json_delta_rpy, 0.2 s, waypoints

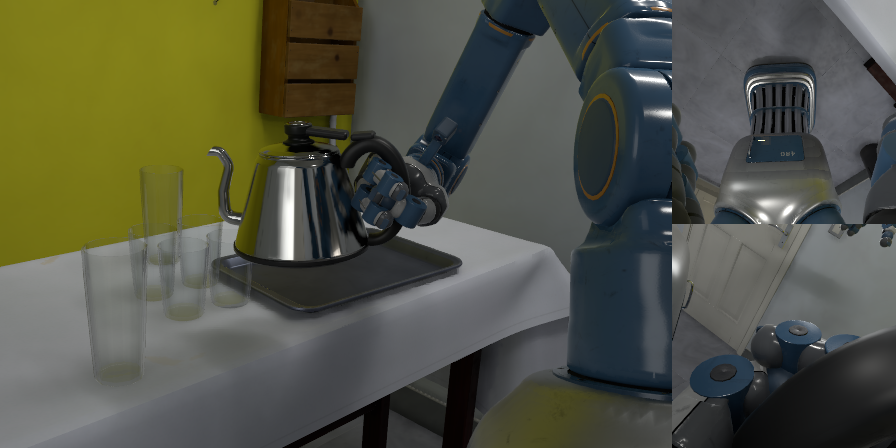R 216 -395 200, 37 93 1, 83 -34 44, 0, tips 0 8 94, 17 -7 102, -18 -8 103. L 515 -47 361, 0 0 -100, 0 -100 0, 115, tips 0 72 116, 15 -71 117, -15 -71 117. Camera 276 328 387, -2 -96 -28, -100 0 5

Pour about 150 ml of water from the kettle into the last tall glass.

{"right": {"position": {"x": -1.6, "y": 23.2, "z": 1.7}, "rotation": {"roll": -1.2, "pitch": -1.5, "yaw": 7.5}, "thumb": {"thumb_x": 0.0, "thumb_y": 7.7, "thumb_z": -12.1}, "index": {"index_x": -5.4, "index_y": -8.8, "index_z": -10.5}, "middle": {"middle_x": 6.7, "middle_y": -8.6, "middle_z": -11.6}}, "left": {"position": {"x": -0.6, "y": 0.9, "z": 0.4}, "rotation": {"roll": -0.1, "pitch": 0.0, "yaw": 0.0}}}
